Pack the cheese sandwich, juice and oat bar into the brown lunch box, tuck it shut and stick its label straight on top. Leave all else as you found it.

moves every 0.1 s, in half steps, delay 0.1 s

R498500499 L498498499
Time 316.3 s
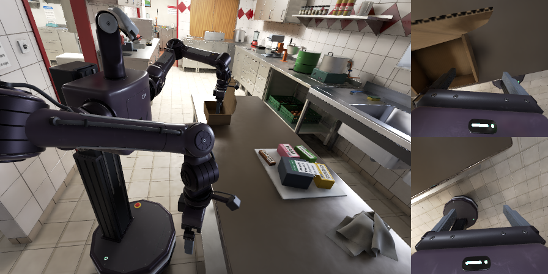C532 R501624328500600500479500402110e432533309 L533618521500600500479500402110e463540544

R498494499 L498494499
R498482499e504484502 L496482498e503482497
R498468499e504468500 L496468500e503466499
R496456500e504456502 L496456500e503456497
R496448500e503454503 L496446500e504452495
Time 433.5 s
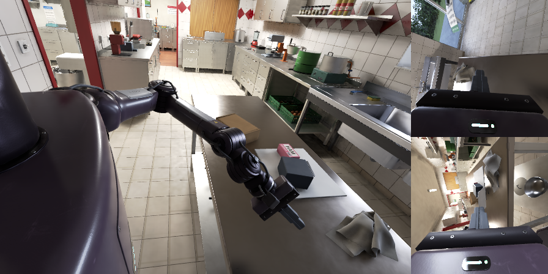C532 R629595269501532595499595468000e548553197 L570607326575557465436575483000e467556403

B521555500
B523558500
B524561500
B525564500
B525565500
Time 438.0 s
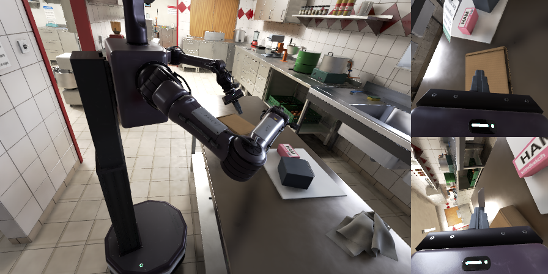C532 R597600466544541580479591465000e527569343 L563611498551578464416536459000e458552554

R430512568498528499500e512540544 L508504553494486530500
R424512561498526499500e500564552 L509506551495484528500
R422512556499524497500e484586563 L507506551496484529500
R423512554501526498500e477590570 L504506547496484529500
R424514552501526498500 L505502539499486523500
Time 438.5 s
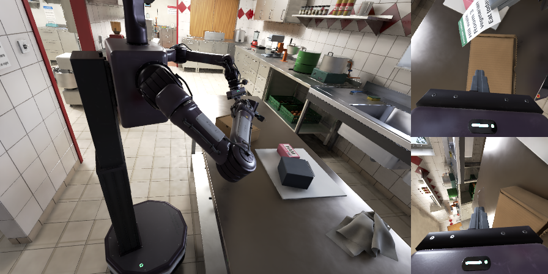C532 R577603483563541566471591471000e527584356 L565613512533588465417509445000e467547548

R424516552500524500500 L501504529499490517500
R424514551501524498500e542486596 L499502517501494509500
R426514547501524498500e561452613
R445510533499518497500
R464506519499512497500
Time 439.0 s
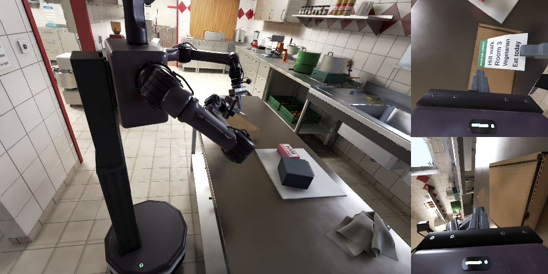C532 R557607497575541551466591478000e533587380 L566614518525591466420500440000e474544542

R482502507
hold
R497500497502502501500
R497500497
R496500498500500500500
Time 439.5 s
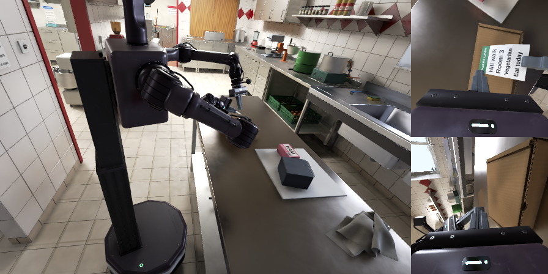C532 R554608499578540548465592479000e538580391 L566614518526591466420500440000e474544542

hold
R492514492
R489534485 L497498497
R489542485 L503502484
R493538491 L509508469
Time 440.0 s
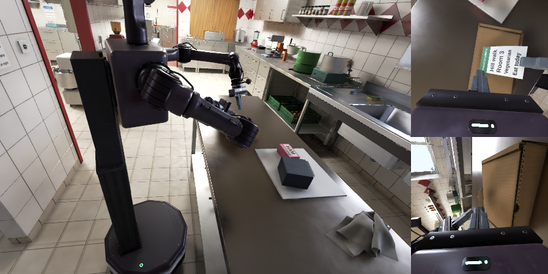C532 R553613497578541548465591479000e538579391 L566614518526591466420500440000e474544542

R495532496498498499500 L515512459
R495530496 L516514457
R495528496500500500500 L513518460
R496528498 L508522466
R497526501 L502528479
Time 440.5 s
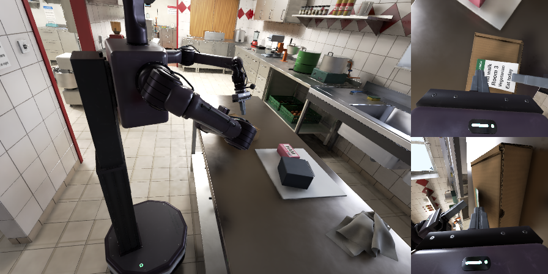C532 R553622496578541548466591478000e536582391 L571618508525591466420500440000e478547537

R496522498e494510500 L500534489
R496514498 L499532497
L496530498
L494524498
L494516498
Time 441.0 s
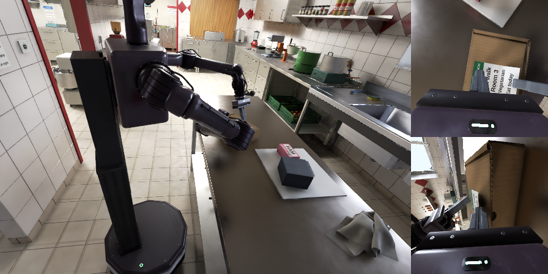C532 R553627496578541548466591478000e535583392 L571627506525591466420500440000e480551535

L496508498
hold
hold
R499500497500500500514
R499498497500500500510
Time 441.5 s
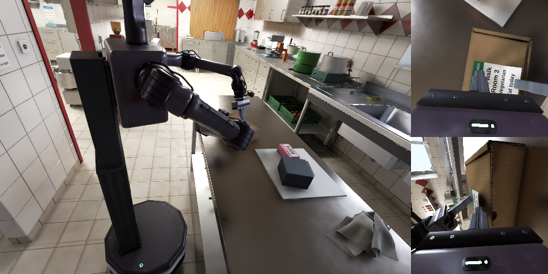C532 R553627496578540548466591479000e535583392 L571628506526590466420500440000e480552535

L499506497
hold
hold
hold
hold
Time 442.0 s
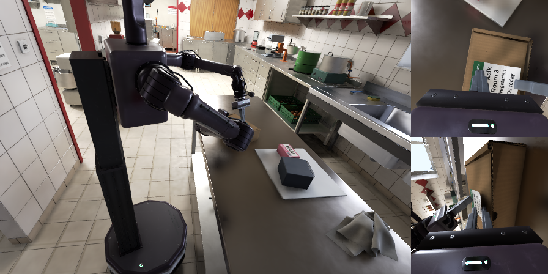C532 R553627496578540548466591479010e535584392 L571628506526591466420500440000e480552535

R497500497
hold
hold
R493496495
R483490489
R472484484
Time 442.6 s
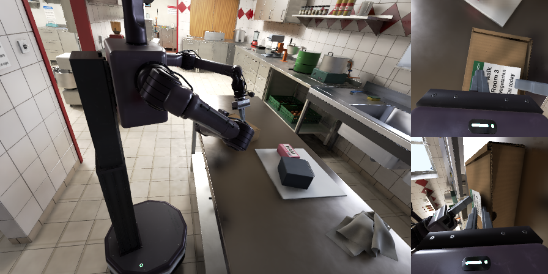C532 R552627496578541548466591478010e536583392 L571628506526591466420500440000e480552535

R469484480
R467480480
R459468478e526418557
R456456477e527380574
R459448474e517378563
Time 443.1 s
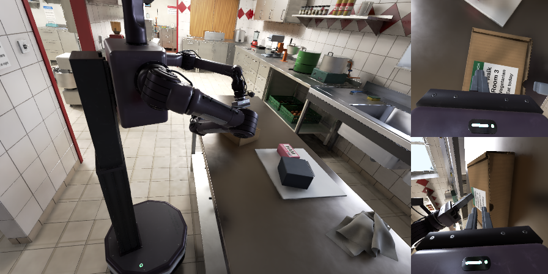C532 R544621491577541549466591479010e540570401 L571628506526591466420500440000e480552535

R461450475e506408533 L496502498
R469462480e502446510 L497496497
R481478488e501478503 L490488493
R491490492e502498496 L475484483e486492518
Re502508490 L462488477
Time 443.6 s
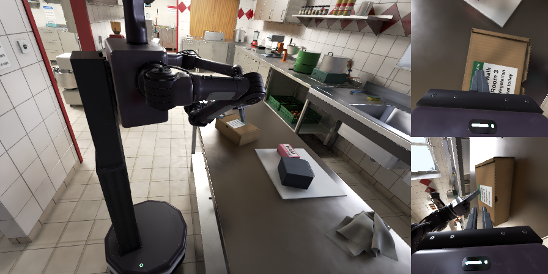C532 R536611485578541548466591479010e542546411 L571627505525591466420500440000e479552536

L460500477
L467510480
L483516489
L495512496
hold
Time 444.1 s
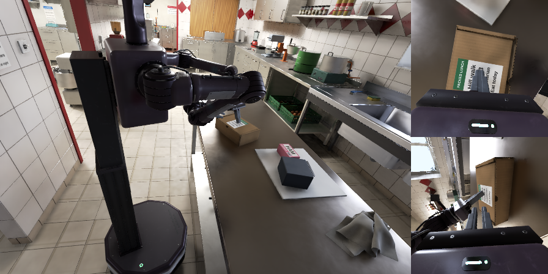C532 R536610485578541548466591478010e542546411 L563628500526591466420500440000e474553542

L499504497
hold
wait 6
L493498495
L481486488
L469480480
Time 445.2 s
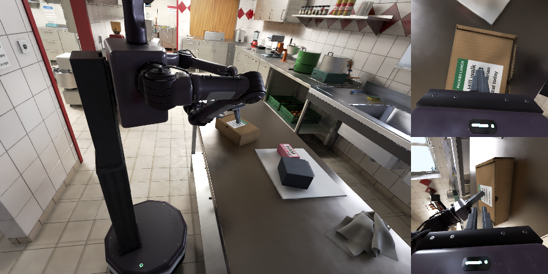C532 R536610485578541548466591478010e542546411 L563628500526591466420500440000e474553542

R494498498 L462490477
L465506479
L481516488
L493516495
hold
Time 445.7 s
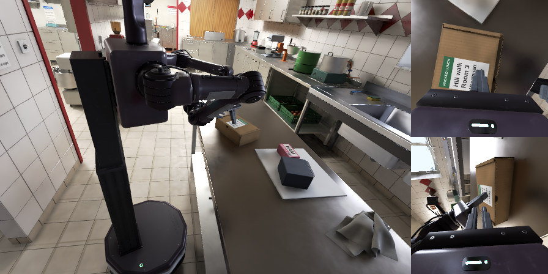C532 R535610485578540548466591478010e542546411 L555628495526591466420500440000e469554546

hold
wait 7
L502498496
L507486488
L512480477
L514490473
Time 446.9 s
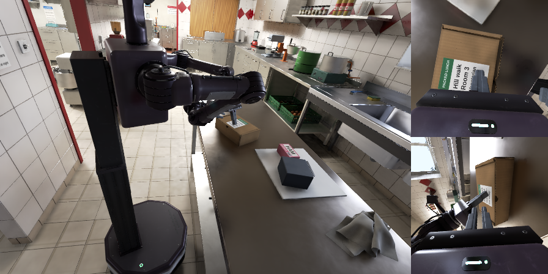C532 R536610486578541548466591478010e542546411 L557627494526591466420500440000e470554545

L511506479
L505516489
L499516497
L496510498
hold
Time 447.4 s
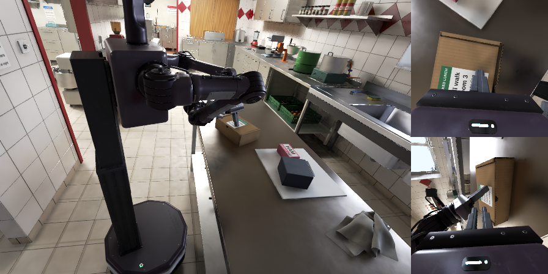C532 R536610485578541548466591478010e542546411 L559628491526590466420500440000e473555542

hold
hold
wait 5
R500500496
R500500494
hold
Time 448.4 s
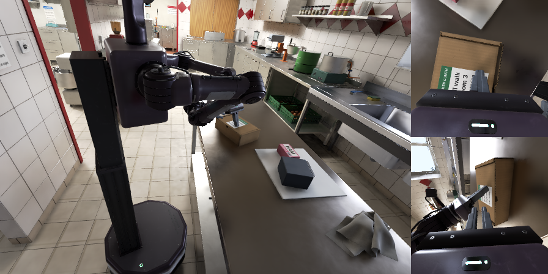C532 R536610485578541548466591478010e542546411 L559628491526590466420501440000e473555542

hold
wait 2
L500504500
L510492507
L525480513
L532484516
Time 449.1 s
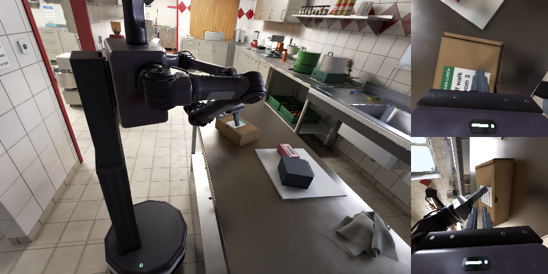C532 R536610485578541548466591478010e542546411 L561628492526591466420500440000e474555542

L532498518
L518512510
L503514503
L496510500
hold
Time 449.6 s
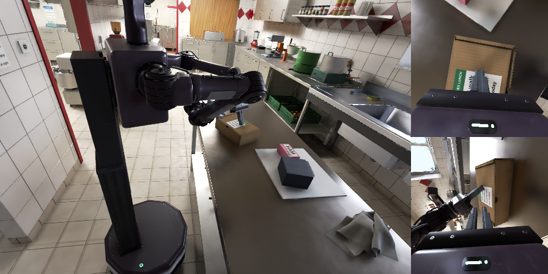C532 R536610485578541548466591478010e542546411 L567628495526590466420500440000e478554538

hold
hold
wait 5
L499502502
L510490507
L524480515
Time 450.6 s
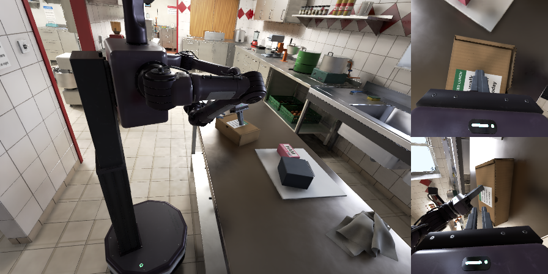C532 R536610485578541548466591478010e542546411 L567628495526590466420500440000e478554538

L532486518
L533502518
L519512510
L505514504
hold
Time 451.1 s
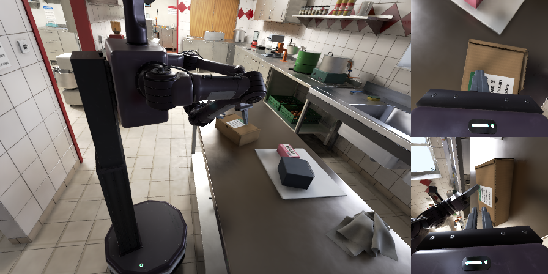C532 R536610485578541548466591479010e542546411 L574627500525591466420500440000e483552531

L496506500
hold
hold
hold
hold
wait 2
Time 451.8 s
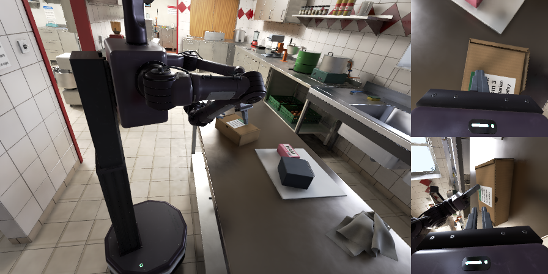C532 R536610485578541548466591479010e542546411 L574628500526590466420500440000e483552531

hold
L496504500
L490496509
L482486523
L473484538e483484530
L465490546e477492534
L471498538e484500523
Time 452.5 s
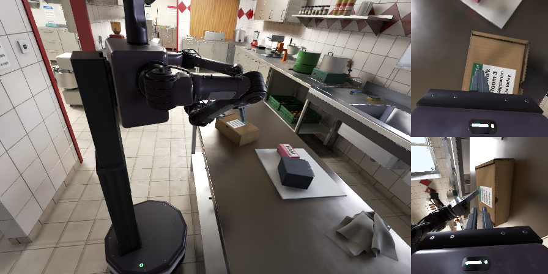C532 R536610485578541548466591479010e542546411 L571626506525591466420500440000e480551535

L484508523
L494512508
L497514501
L496508498
hold
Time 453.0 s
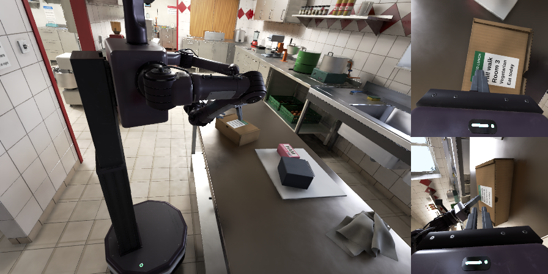C532 R536610485578541548466591478010e542546411 L568628511526590466420500440000e476551540

hold
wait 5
L493502497
L482492490
L469482480
L463484474
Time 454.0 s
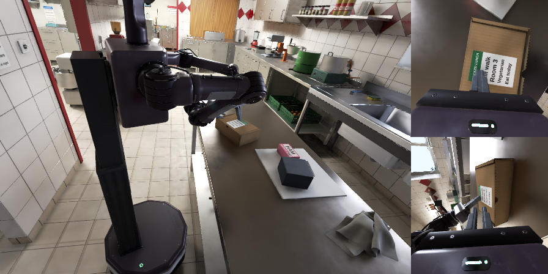C532 R536610485578541548466591478010e542546411 L566627510525591466420500440000e475551541

L463500475
L474514485
L492518494
L498512499
hold
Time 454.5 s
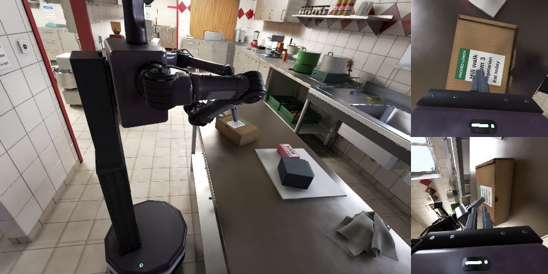C532 R536610485578541548466591478010e542546411 L560628506526591466420500440000e470553545

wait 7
L495502496
L485492489
L471482481
L464486478
L463502480
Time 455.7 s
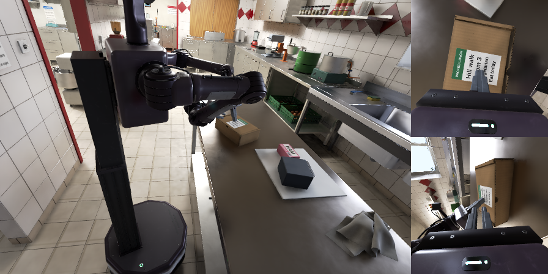C532 R536610485578541548466591478010e542546411 L557627504525591466420500440000e468553547

L478514486
L492516494
L499512497
hold
hold
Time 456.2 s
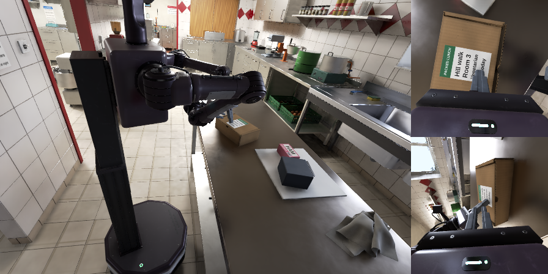C532 R536610485578541548466591478010e542546411 L552628501526591466420500440000e465555549

hold
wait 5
L499504497
L499498497
L499488497
L499468497
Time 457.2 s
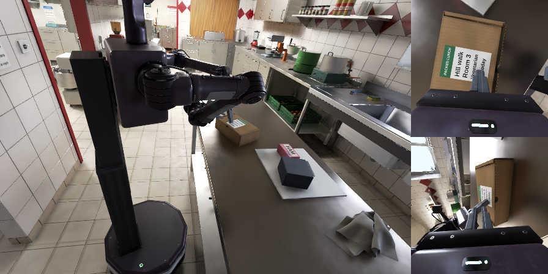C532 R536610485578541548466591478010e542546411 L552628501525591466420500440000e465555549

L496454498
L494466498
hold
hold
hold
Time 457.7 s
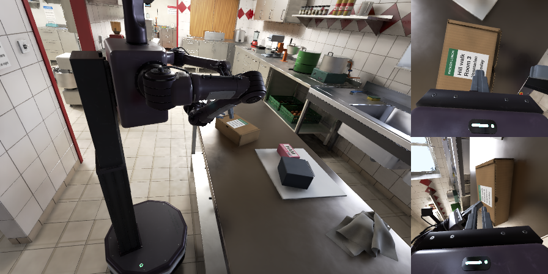C532 R536610485578541548466591478010e542546411 L552622501526591466420500440000e465552550

hold
hold
L500498496
L500498496
hold
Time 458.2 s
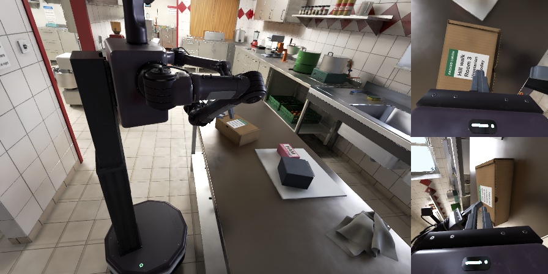C532 R536610485578541548466591478010e542546411 L552622501525591466420500440000e465552549

hold
R497484477500500500540e506486481 L475482502500500500540e487488514
R496468453500500500540e509460463 L449464507500500500540
R492454436501500498540e509438452 L428452515500500500540
R491450429501500498540e505430452 L418450520500500500540
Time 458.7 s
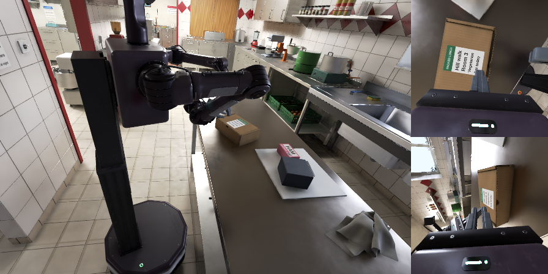C532 R536606479578541548466591478011e543540408 L545617502526591466420500440000e461550552

R494460443500500500540e500450459 L435458516500500500540
R496474464500500500527e503478458 L459472509499500502540
R501488483e504498469 L481488503499502502531
Re503504488
hold
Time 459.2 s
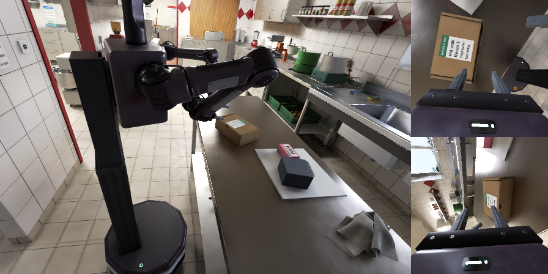C532 R535598468578540549466592478059e543527398 L533609505526591466420500440060e448547559

hold
hold
hold
hold
R497500497
hold
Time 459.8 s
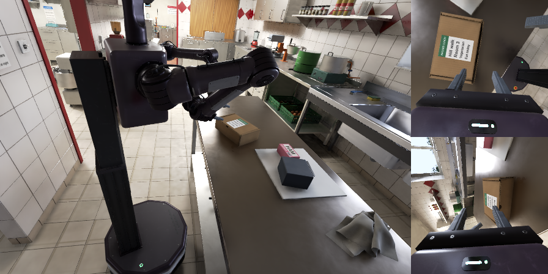C532 R535598468578540549466592478060e543527399 L533609505525591466420500440060e448547559

hold
hold
hold
hold
hold
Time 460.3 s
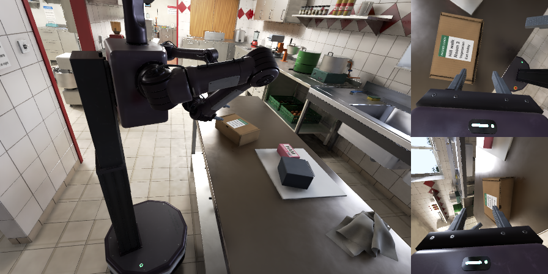C532 R535598468578540549466592478060e543526399 L533609505525591466420500440060e448547559

hold
hold
hold
hold
hold
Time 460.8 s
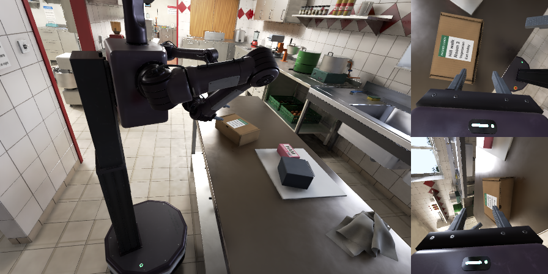C532 R535598468578540549466592478060e543526399 L533609505525591466420500440060e448547559

done
